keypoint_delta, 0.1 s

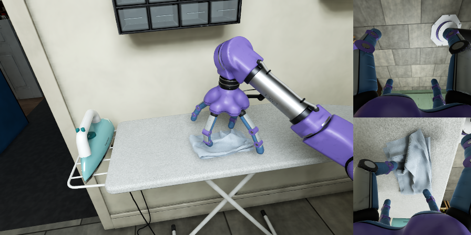R 123 425 573, -7 100 7, -70 0 -72, 107, tips 0 -65 179, 138 0 162, 0 62 179, -121 0 173. L -191 277 -96, 0 100 0, 65 0 76, 195, tips 0 110 179, 110 0 179, 0 -110 179, -110 0 179. Camera 1357, -4 52 85, 100 7 0

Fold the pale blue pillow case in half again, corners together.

R500509500503500503497500497t500499500i500500500m500500500r500500500 L500500500
